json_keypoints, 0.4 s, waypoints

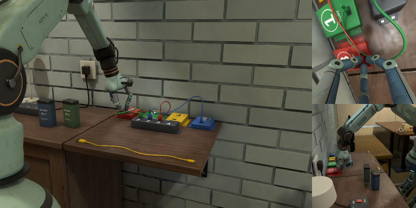R 614 -27 845, 18 -22 -96, -54 80 -28, 11, tips 0 -13 146, 12 6 146, -12 6 147. Base. Camera -418 -411 1159, 94 22 -26, 23 -97 1
{"arm": {"points": [592.6, -0.5, 960.5, 622.5, -39.1, 849.8, 606.0, -14.6, 841.1], "thumb": [0.0, -13.4, 146.0], "index": [11.7, 6.4, 146.4], "middle": [-11.7, 6.5, 146.6]}, "base": [0.0, 0.0, 0.000]}

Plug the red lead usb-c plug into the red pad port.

{"arm": {"points": [592.2, -1.4, 952.3, 621.2, -39.5, 841.2, 604.6, -14.9, 832.7], "thumb": [0.0, -13.4, 147.9], "index": [11.8, 6.6, 146.4], "middle": [-11.6, 6.4, 146.6]}}
